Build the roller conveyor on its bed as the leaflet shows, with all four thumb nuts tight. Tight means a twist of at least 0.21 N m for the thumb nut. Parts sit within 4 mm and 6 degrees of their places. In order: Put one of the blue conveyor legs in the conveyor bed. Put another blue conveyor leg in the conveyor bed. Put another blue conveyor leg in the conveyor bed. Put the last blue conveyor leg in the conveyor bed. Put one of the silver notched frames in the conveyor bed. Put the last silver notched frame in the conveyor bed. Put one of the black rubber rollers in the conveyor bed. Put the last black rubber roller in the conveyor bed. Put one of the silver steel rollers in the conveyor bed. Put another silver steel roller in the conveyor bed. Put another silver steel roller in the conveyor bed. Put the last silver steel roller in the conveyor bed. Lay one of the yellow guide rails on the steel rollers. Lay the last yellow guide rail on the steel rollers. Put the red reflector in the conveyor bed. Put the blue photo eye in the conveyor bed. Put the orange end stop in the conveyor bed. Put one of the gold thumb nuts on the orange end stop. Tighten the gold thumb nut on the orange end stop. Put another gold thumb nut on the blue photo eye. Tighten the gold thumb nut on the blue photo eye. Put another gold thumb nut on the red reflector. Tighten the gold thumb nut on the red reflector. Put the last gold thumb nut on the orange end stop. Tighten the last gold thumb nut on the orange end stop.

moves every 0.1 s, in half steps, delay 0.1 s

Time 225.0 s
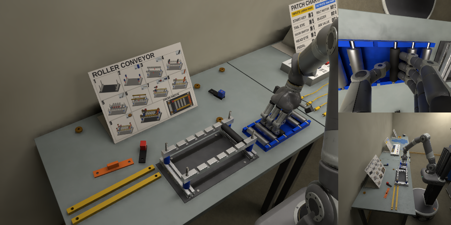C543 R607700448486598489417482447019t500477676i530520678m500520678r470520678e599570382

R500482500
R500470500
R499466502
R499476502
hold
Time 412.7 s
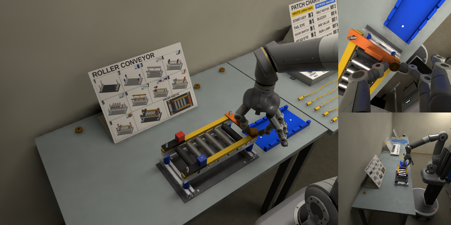C543 R573673417503600500592497461030t500472675i530600675m500525678r470603672e600558336

Rt500494501i500511493r500513491
Ri500514491m500503500r500516489
Rt500495501i500514490r500513490
Rt500496500i500512490r500509493
R500500500500480500500i500510492
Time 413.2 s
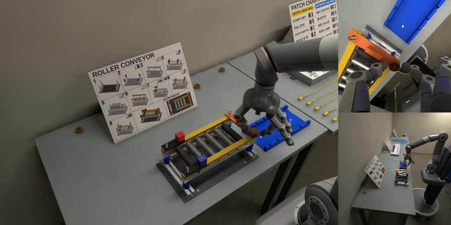C543 R573673417503600500592497461040t500466676i530618663m500529678r470621660e600558336

R500500500500446500500t500499500r500503497
R500500500500424500500t500503500i500504497r500501499
R500500500500416500500r500501499
R500498500500416500500
R500498500500416500500
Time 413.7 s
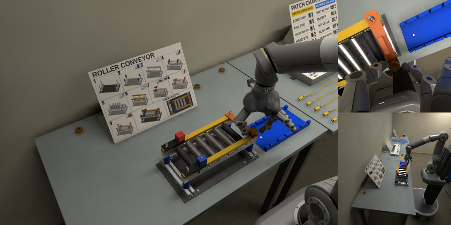C543 R573672418502600502596497528039t500468676i530625657m500529678r470624657e601558335

R500500500500416500500
R500502497500418500500
R500500497500418500500
R501498498500416500500
R500498500500416500500
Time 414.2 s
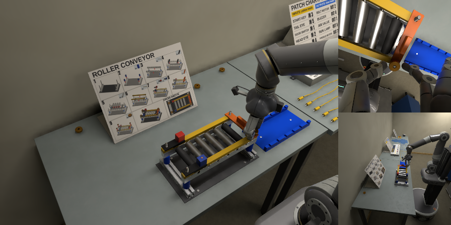C543 R572672417500600503545497589038t500468676i530625657m500529678r470625657e603558333

R500500500500416500500
R500500500500436500500
R500500500500472500500
R500500500
hold
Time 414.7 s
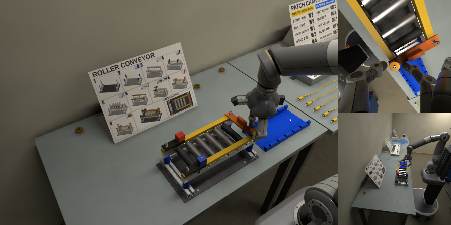C543 R572672417499600503501497600038t500468676i530625657m500529678r470625657e603558332

hold
R500500503t500492500m500508500
R501500506t500484500m500517500
R501500511t500476500m500524500
R502500517t500473500m500526500
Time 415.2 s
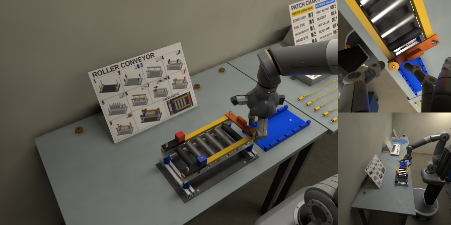C543 R572672418499600503502497600066t500455676i530625657m500544679r470625657e603558333

R501500518t500473500m500527500
R501498518t500471499m500527499
R501498518t500471499m500527499
R499500517t500478500m500520499
R499500517t500489500
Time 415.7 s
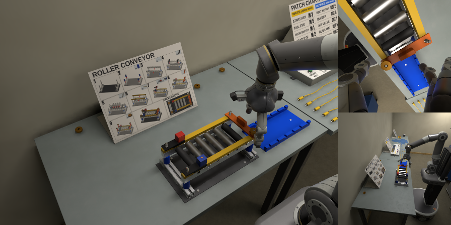C543 R572672423499600503502497600150t500414676i530625657m500587678r470625657e601558338

R499500517t500496501
R501500518t500497499m500501500
R501498518t500497499
R502498517
R502500517
